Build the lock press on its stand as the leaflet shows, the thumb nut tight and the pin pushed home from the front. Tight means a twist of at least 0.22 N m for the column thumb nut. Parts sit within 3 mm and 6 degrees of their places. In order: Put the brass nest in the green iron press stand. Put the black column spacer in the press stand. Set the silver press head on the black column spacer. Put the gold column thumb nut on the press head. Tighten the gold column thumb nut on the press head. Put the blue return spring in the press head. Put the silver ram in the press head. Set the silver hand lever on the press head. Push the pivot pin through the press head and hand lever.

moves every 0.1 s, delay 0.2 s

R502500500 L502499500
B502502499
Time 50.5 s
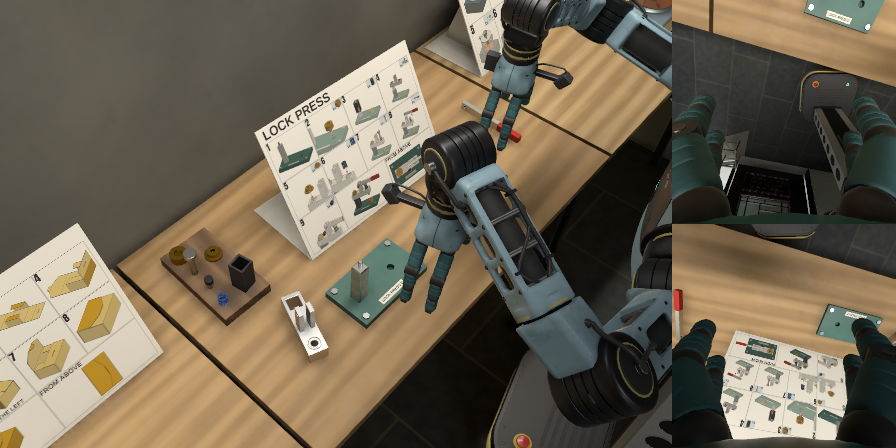C551 R579703481500600500453500412112t519434631i519566631m481566631r481434631e628682529 L540697394500600500547500588112t519566631i519434631m481434631r481566631e580676340

B507508495
B514517491
R498500500 L498501500 B522526486
B529533482
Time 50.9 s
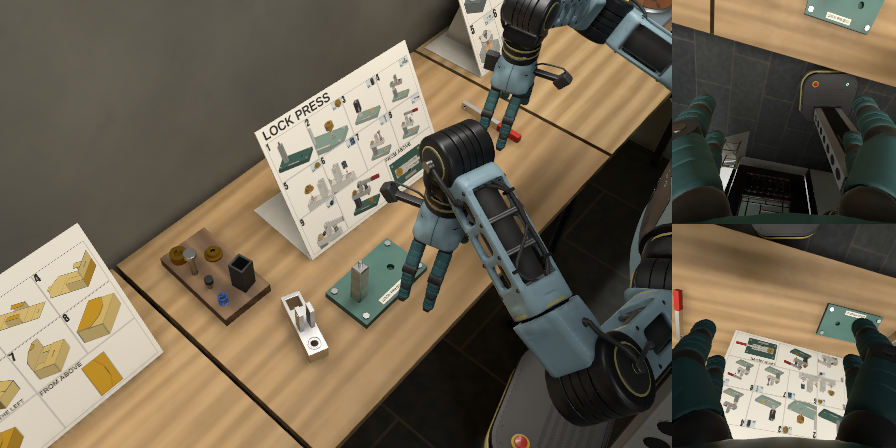C551 R579703481500600500453500412112t519434631i519566631m481566631r481434631e627682529 L539696395500600500547500588112t519566631i519434631m481434631r481566631e579676340

B535539478
B540545475
B544549472
B547552470
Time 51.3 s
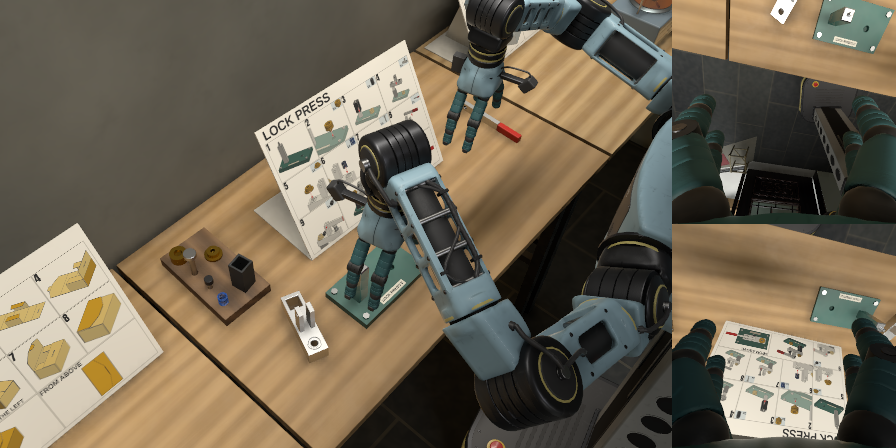C551 R562703479500600500448500415112t519434631i519566631m481566631r481434631e616682525 L518697395500600500552500585112t519566631i519434631m481434631r481566631e559676339

B548553470
B547553470
B545551471
B543548473
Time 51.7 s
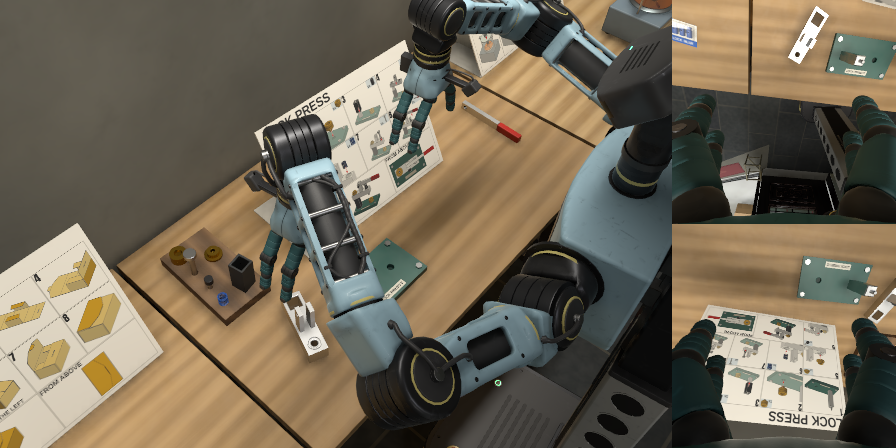C551 R540703478500600500441500420112t519434631i519566631m481566631r481434631e597682519 L489697398500600500559500581112t519566631i519434631m481434631r481566631e525676339

B539543476
B534538479
B527531482
B521524487
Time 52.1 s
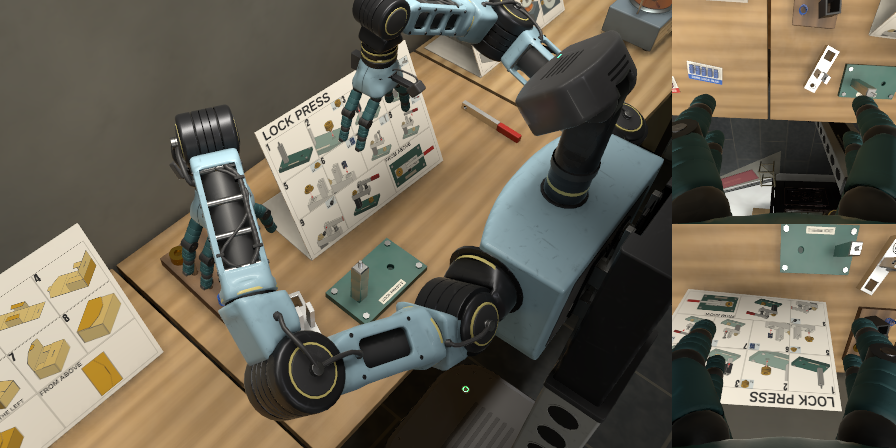C551 R522703479500600500435500424112t519434631i519566631m481566631r481434631e580682516 L465697403500600500564500577112t519566631i519434631m481434631r481566631e493676341

B513515492
hold
hold
hold
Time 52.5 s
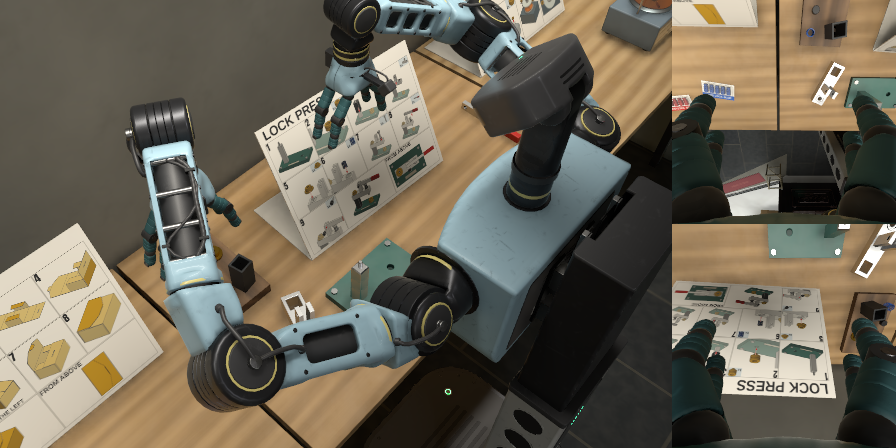C551 R510703480500600500432500426112t519434631i519566631m481566631r481434631e570682515 L451697406500600500567500574112t519566631i519434631m481434631r481566631e477676343

R499500507e501495499 L498506506500502500500t500488500i500512500m500512500r500488500 B500500500
R493501515e505490500 L490516513500506500500
R487501529e510483501 L484527522500517500500t500489500i500511500m500511500r500489500
R485500540e512479499 L483532528500529500500t500489499i500510499m500510499r500490499
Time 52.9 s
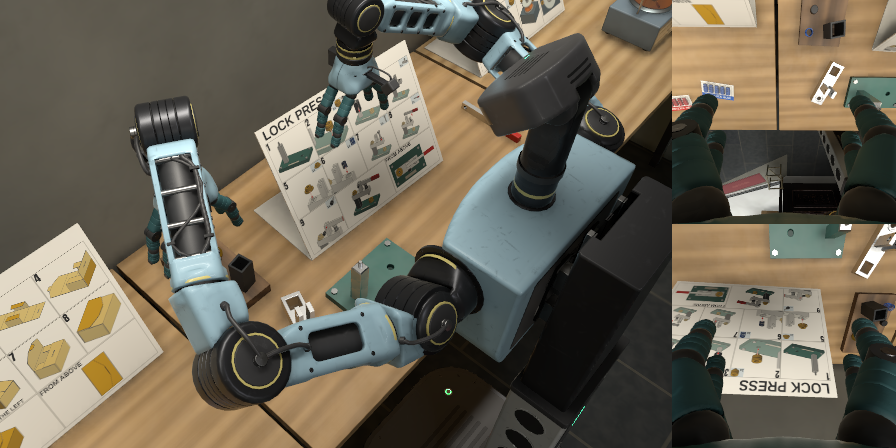C551 R511703481500600500432500426112t519434631i519566631m481566631r481434631e570681515 L451697407500600500568500573105t519560632i519439632m481439632r481561632e477676344

R484499548e509479497 L484534531500539500500t500489500i500511500m500511500r500489500
R484499549e505481494 L484534531501544501500t500489500i500511500m500511500r500489500
R486498540e501485493 L484533530501546501500t500495500i500512500m500512500r500488500
R490499529e499491494 L483533528501547501500t500495500i500504500m500504500r500496500
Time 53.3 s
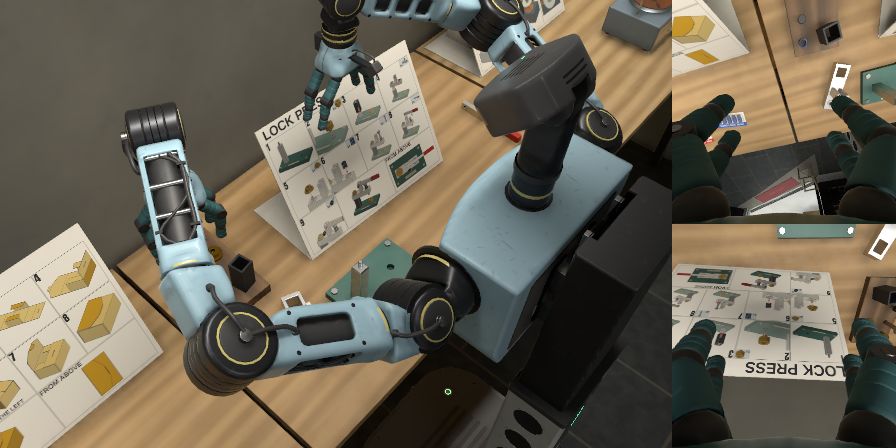C551 R506704492501600500432500426112t519434631i519566631m481566631r481434631e574675515 L446707415501600499585500552082t519548631i519450631m481450631r481550631e474676349

R495499516 L484532528501547500500t500495500i500504500m500504500r500496500
R499499507 L485532529501547500500i500505500m500505500r500495500
L485532530501547501500t500486498i500522497m500522497r500478497
L485532530501547501500t500495499i500508499m500508499r500492499
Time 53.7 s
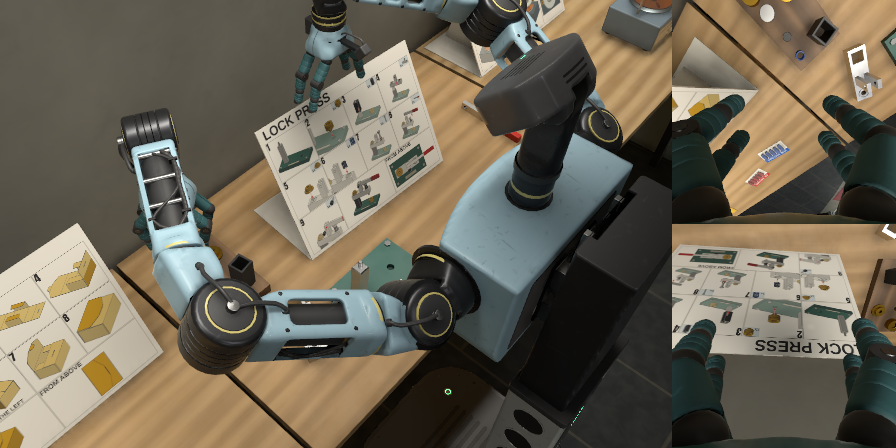C551 R501704504501600500432500426112t519434631i519566631m481566631r481434631e574671513 L439719427501600499600499494064t519540631i519459631m481459631r481541631e470676357

L485532530501547501500t500502500i500498500m500498500r500502500e492507531
L485533529501547501500e493508533
L485533529501547501500e494510534
L485533529501547501500e494514536
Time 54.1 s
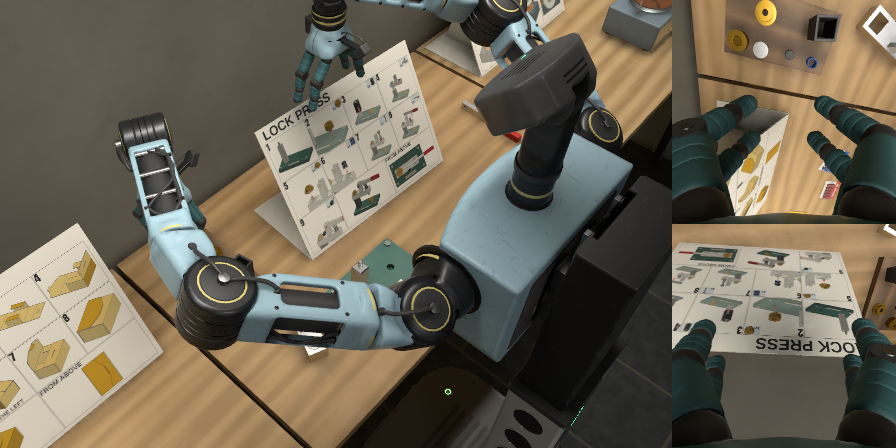C551 R501703504500600500432500426112t519434631i519566631m481566631r481434631e574671513 L433731437501600499582499443051t519535631i519468631m481468631r481532631e467679367

L484532530501547500500e495516538
L484532530501546501500m500499500e497518540
L483534532501545501500e500521544
L482536532501541501500
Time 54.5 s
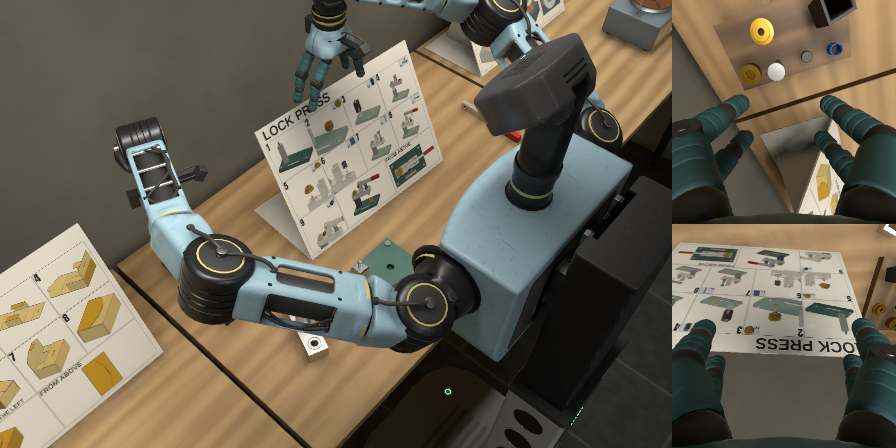C551 R501703504500600500432500426112t519434631i519566631m481566631r481434631e574671513 L427742447501600499540499408059t519538631i519463631m481463631r481537631e465683379

L484532529501531501500
L488525523501519501500
L494515514
hold
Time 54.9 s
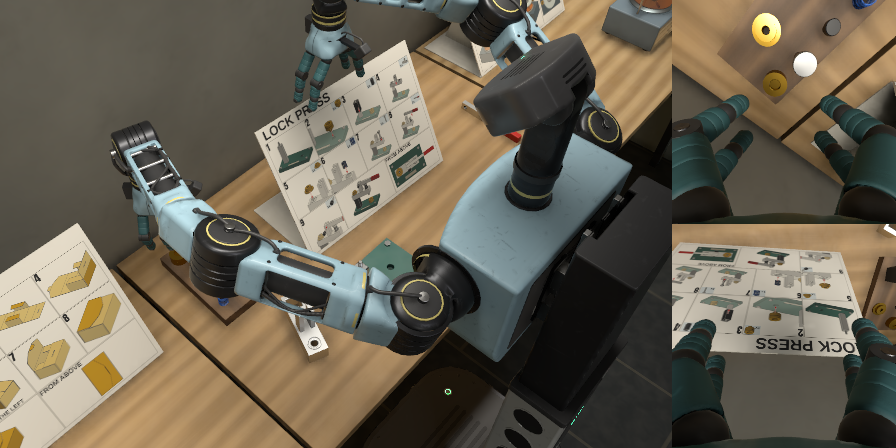C551 R501703504500600500432500426112t519434631i519566631m481566631r481434631e574671513 L421754457501600500497500400059t519538631i519463631m481462631r481537631e466690394

hold
hold
hold
hold
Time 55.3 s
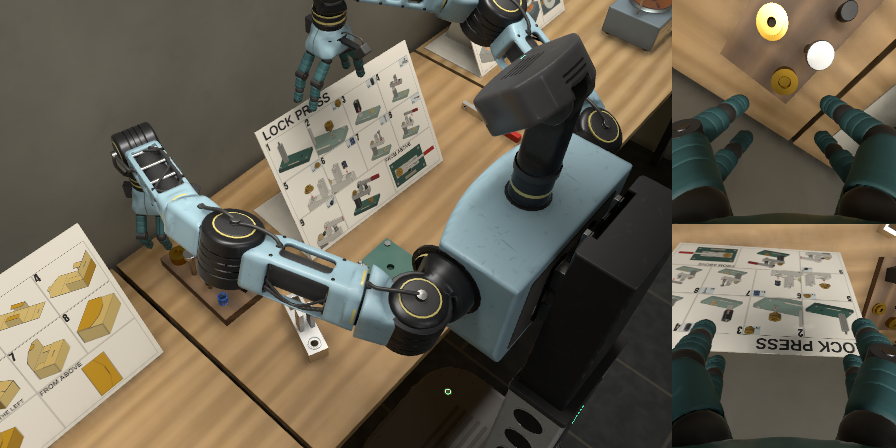C551 R501703504500600500432500426112t519434631i519566631m481566631r481434631e574671513 L420756460500600500492500400059t519538631i519463631m481462631r481537631e467694399

hold
hold
R503499500 L502498499
hold
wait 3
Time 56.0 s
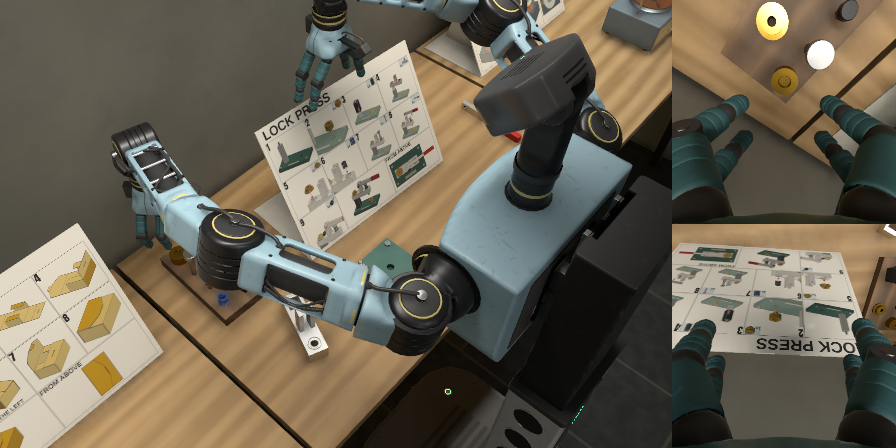C551 R501703504500600500432500426112t519434631i519566631m481566631r481434631e574671513 L420756460500600500493500400059t519538631i519463631m481462631r481537631e467693399

L500506500t500497500i500505500m500505500r500495500
L499514500t500486498i500520496m500520496r500480496
L498527500t500495499i500508499m500508499r500492499
L499536500t500484497i500523494m500523494r500477494
L500540499t500505501i500492501m500492501r500508501
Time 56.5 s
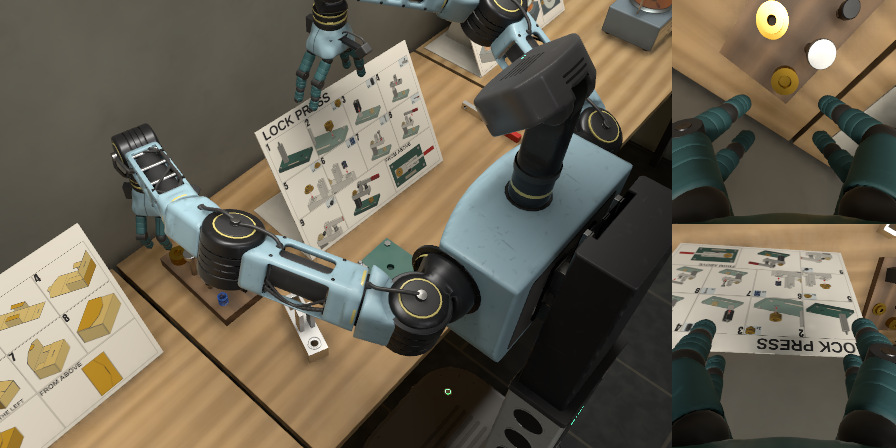C551 R502703504500600500432500426112t519434631i519566631m481566631r481434631e574671513 L419758460500600500493500400051t519534631i519467631m481467631r481533631e467695400

R501500499 L501538499i500490502r500510502
L501529498m500486503
L501521498
L501511499500500501500
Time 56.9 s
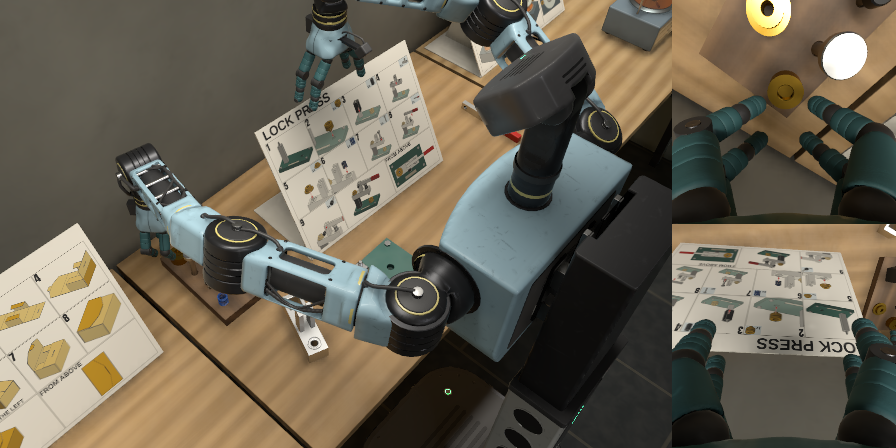C551 R502703504500600500432500426112t519434631i519566631m481566631r481434631e574671513 L419769460501600500493500400034t519527630i519477629m481477629r481523629e467701402

Lr500501500
hold
hold
hold
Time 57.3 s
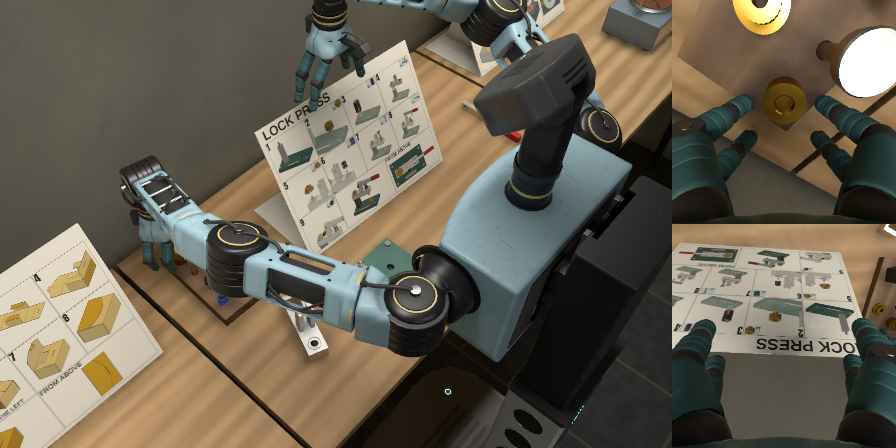C551 R501703504500600500432500426112t519434631i519566631m481566631r481434631e574671513 L418777460500600500492500400052t519534631i519466631m481467631r481534631e468705403

hold
Lt500488500i500512500m500512500r500488500
hold
Lt500488500i500512500m500512500r500488500
Lt500498500i500504499m500503499r500497499
Lt500492497i500514495m500512495r500488495
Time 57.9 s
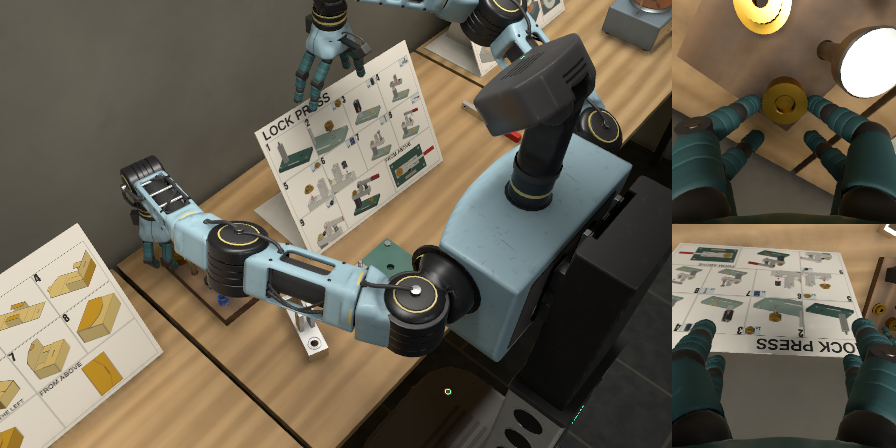C551 R501703504500600500432500426112t519434631i519566631m481566631r481434631e574671513 L418777460500600500492500400034t519525631i519474632m481475631r481525631e468705403

Lt500484493i500526489m500523490r500477490
Lt500479492i500532486m500528487r500472487
Lm500520491r500480491
Lt500478492i500533485m500513494r500487494
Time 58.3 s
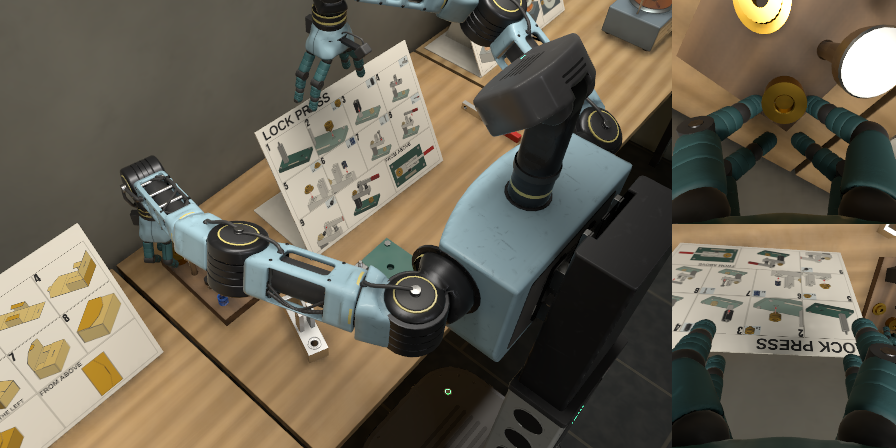C551 R501703504500600500432500426112t519434631i519566631m481566631r481434631e574671513 L418777460500600500492500400030t519523630i519476631m481491626r481510626e468705403

Lt500484496i500525491m500505499r500495499
Lt500491498i500516495m500497502r500503502
hold
Lt500490497
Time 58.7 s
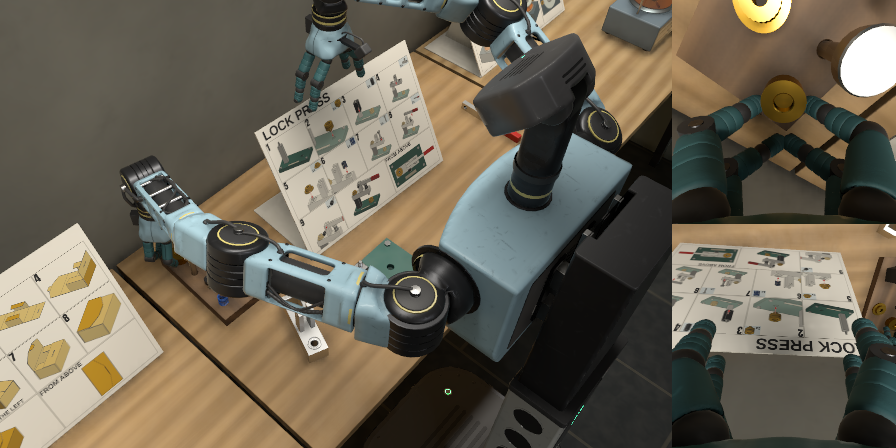C551 R501703504500600500432500426112t519434631i519566631m481566631r481434631e574671513 L418777460500600500492500400029t518522630i519477631m481494625r481506625e468705403

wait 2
L503499499
L504498499
hold
Lt500487496i500520494m500503499r500497499
L503499499t500485495i500523492m500506497r500494497
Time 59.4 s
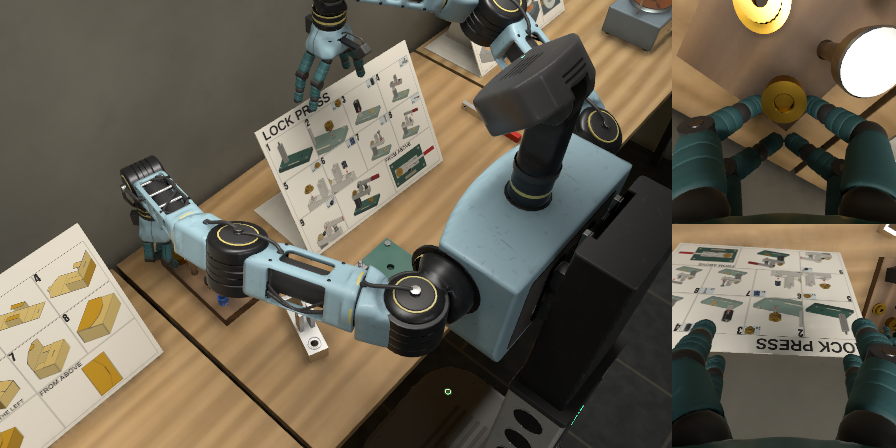C551 R501703504500600500432500426112t519434631i519566631m481566631r481434631e574671513 L418777460500600500492500400030t518523631i519476631m481492627r481508627e468704403

Lt500483494i500526490m500509496r500491496
Lt500481493i500529488m500510495r500490495
L503498499t500479492i500533485m500513493r500486493
L503489499r500487493e500494503
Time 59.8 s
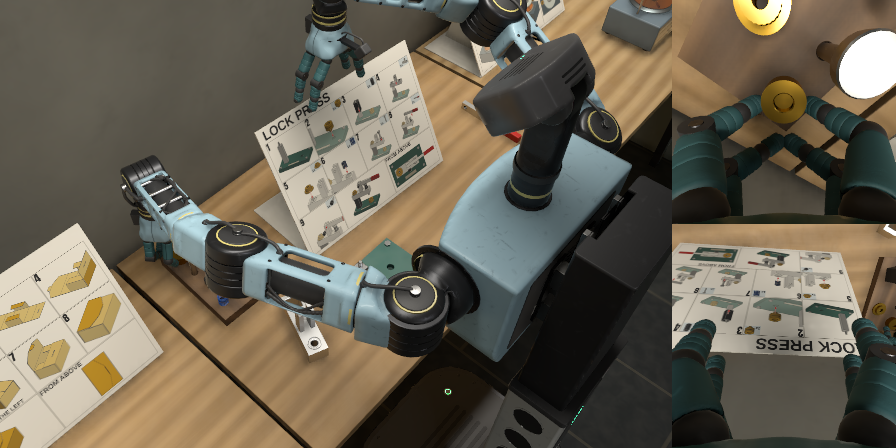C551 R501703504500600500432500426112t519434631i519566631m481566631r481434631e574671513 L418776460500600500493500400030t518522630i519476631m481494626r481506626e468704402

L504477500e499487500
L507457500t501482494i500529488m500510495r500491495e498476494
L511440500t501490497i500518493m500501499r500499499e497469490
L520430499500502500500t500509506i500487507m500489506r500512506e497463484
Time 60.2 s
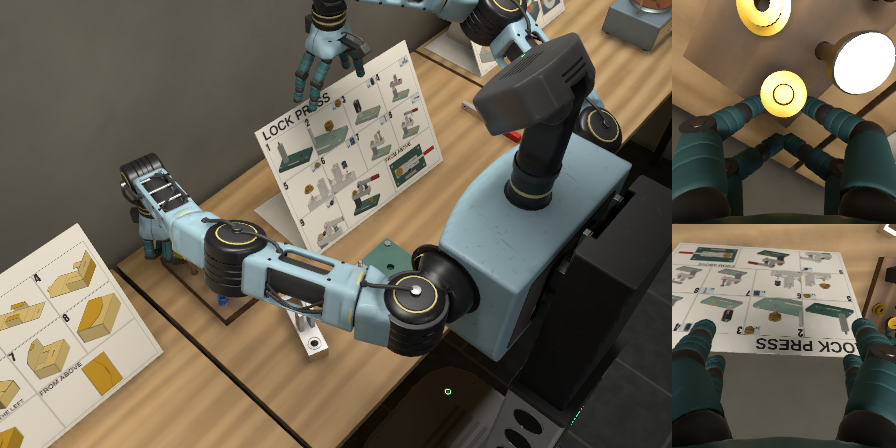C551 R501703504500600500432500426112t519434631i519566631m481566631r481434631e574671513 L419775460500600500492500400027t518521630i519478631m481494626r481505626e467702402

L530427499500506499500m500489505
L498514499500500500500
hold
Lt500501500
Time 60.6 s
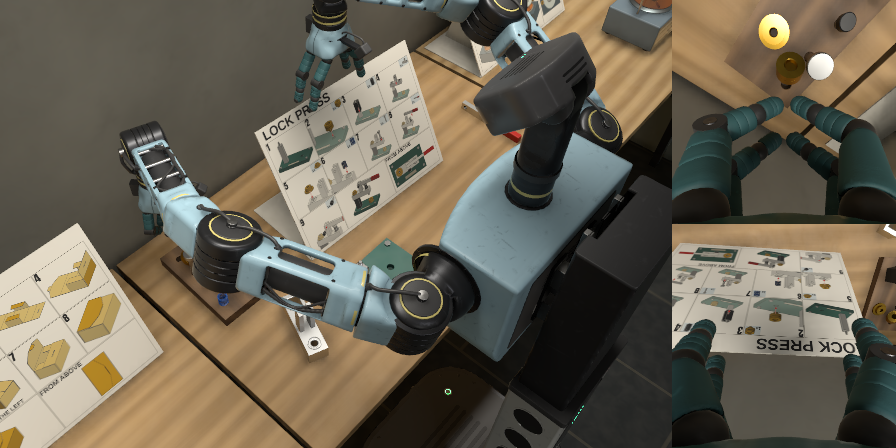C551 R502703504500600500432500426112t519434631i519566631m481566631r481434631e574671513 L423756460499600500491500400005t519513629i519492627m481490628r481510628e466690395

hold
Li500499500
L503500497t500508500i500492500m500492501r500508500
L503508497500503500500t500517500i500482500m500482501r500517500
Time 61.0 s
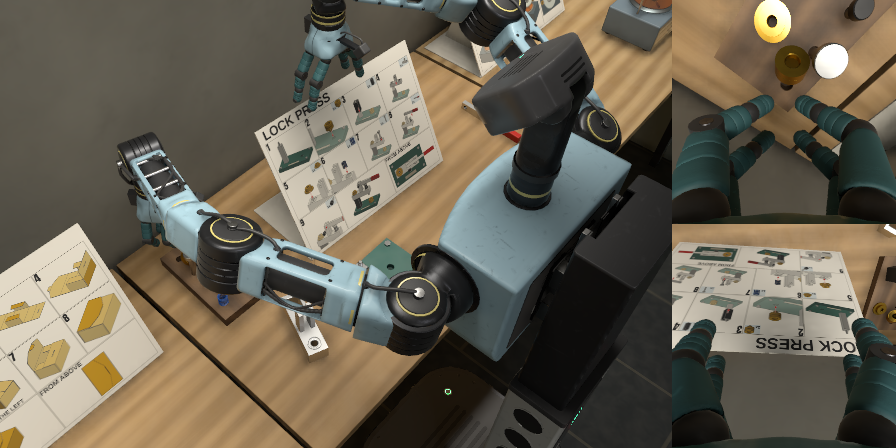C551 R501704504501600500432500426112t519434631i519566631m481566631r481434631e574671513 L420763461500600500492500400017t518517631i519484631m481484631r481517631e466696399

L503517497500505500500
L504525497500508500500m500488500
L506526497500508500500e500509500
L510522497i500498500
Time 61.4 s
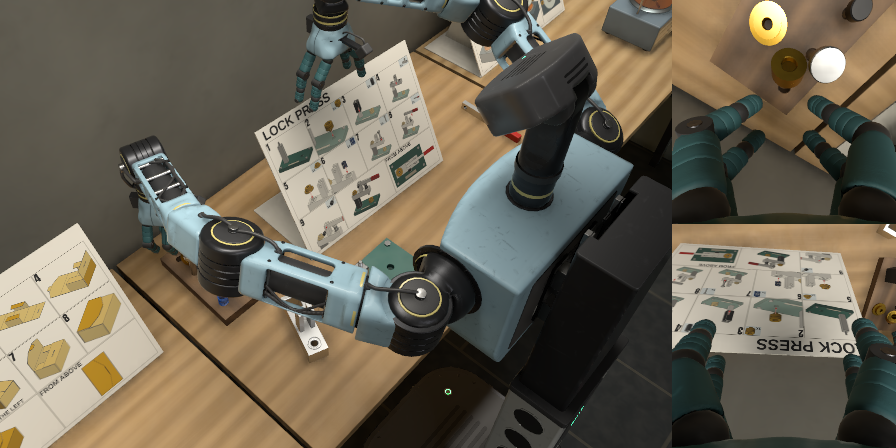C551 R502703504500600500432500426112t519434631i519566631m481566631r481434631e574671513 L421764460500600500490500400037t518528632i519474631m481474632r481526632e466697398

L512516497
L514511497
L512507497
L508503498
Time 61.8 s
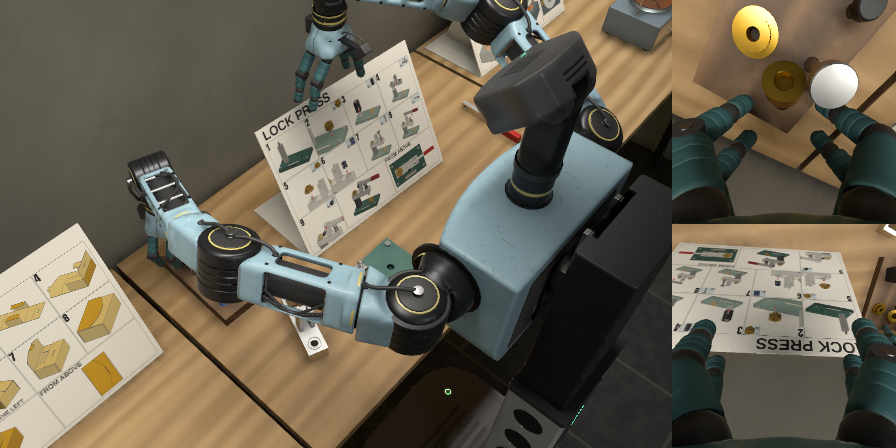C551 R501703504500600500432500426112t519434631i519566631m481566631r481434631e574671513 L423773459500600500483500402052t518534631i519466631m481466631r481534631e466699397

hold
L503499499
hold
hold
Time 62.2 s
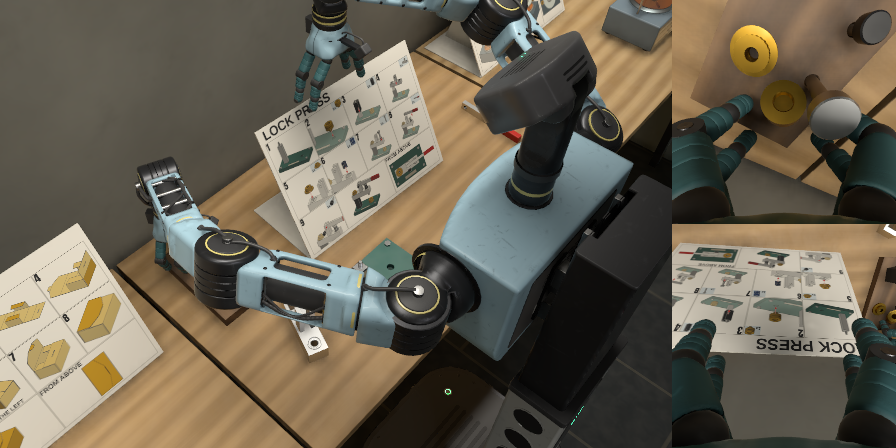C551 R501703504500600500432500426112t519434631i519566631m481566631r481434631e574671513 L426775458500600500483500402052t518534631i519466631m481466631r481534631e465699395

hold
Lt500492500i500508500m500509500r500491500
Lt500488500i500512500m500512500r500488500
Lt500488500i500512500m500512500r500488500
Lt500489500i500512500m500512500r500489500
Lt500498499i500504499m500505499r500495499
Lt500498498i500507497m500504498r500496498
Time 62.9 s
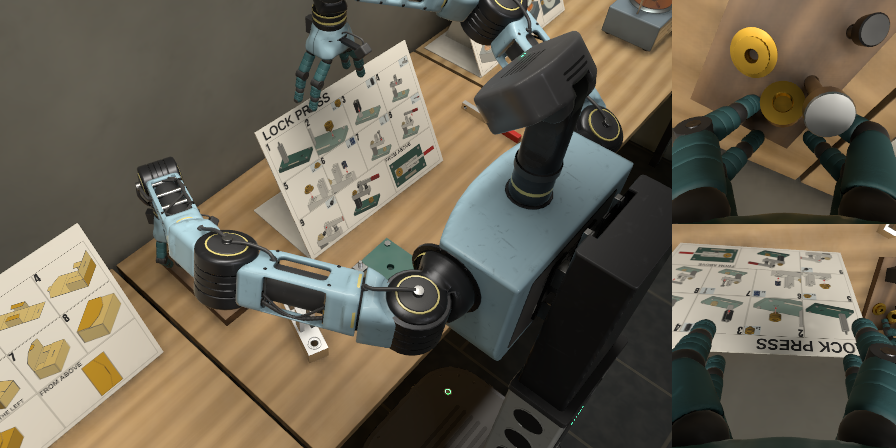C551 R501703504500600500432500426112t519434631i519566631m481566631r481434631e574671513 L426775458500600500483500402034t518524631i519474631m481475632r481525632e465699394

Li500507497
Lt500492498i500511497m500506498r500494498
Li500509498m500505499
hold
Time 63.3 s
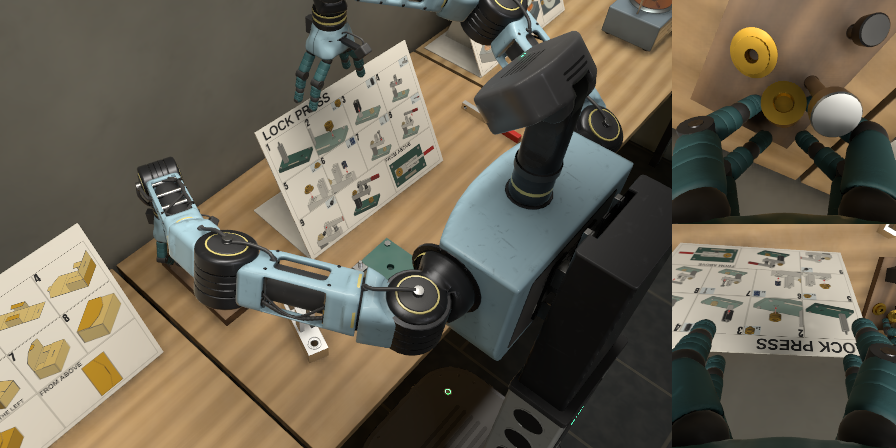C551 R501703504500600500432500426112t519434631i519566631m481566631r481434631e574671513 L426775458500600500483500402033t518524631i519475631m481481630r481519631e465699394

hold
hold
L501499500t500494499m500499500r500501500
L499499501
L496499501t500495499i500509498
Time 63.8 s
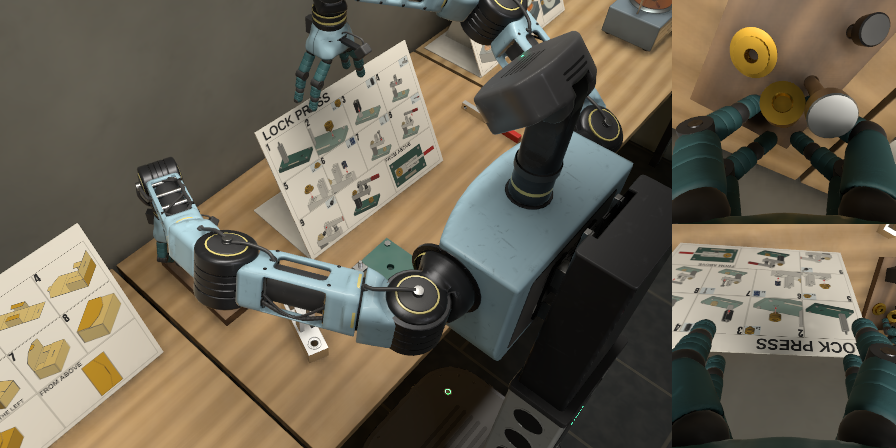C551 R501703504500600500432500426112t519434631i519566631m481566631r481434631e574671513 L426775458500600500483500402031t518522631i519475631m481486629r481514629e465699394

L495499501
L494499502m500499500
L494499502
L494499501
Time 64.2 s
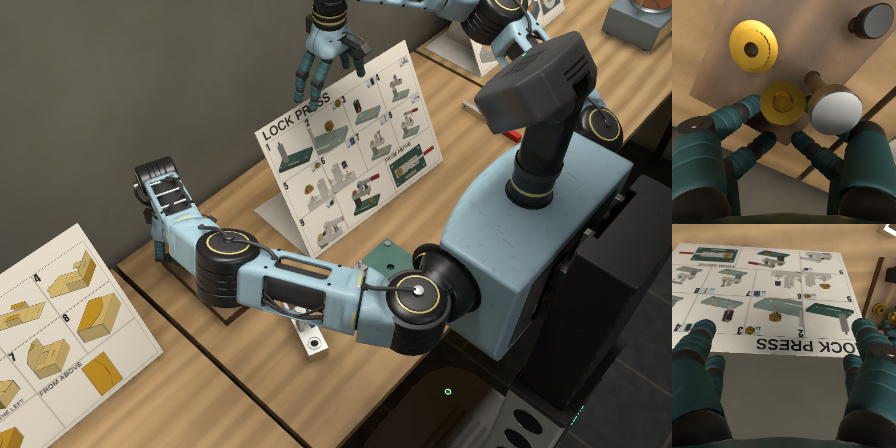C551 R502703504500600500432500426112t519434631i519566631m481566631r481434631e574671513 L425775459500600500483500402032t518523631i519475631m481485629r481515629e465700396

L495500501i500508498
L496500500m500499501r500501501
L496501500
L497501500
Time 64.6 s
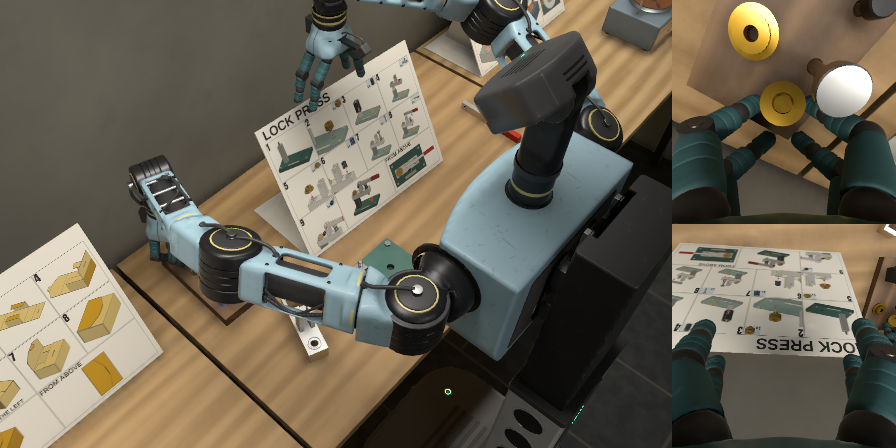C551 R501703504500600500432500426112t519434631i519566631m481566631r481434631e574671513 L422775459500600500482500402032t518523631i519475631m481485629r481515629e466701398

L497502501
L497502501
L497502500
L498502500
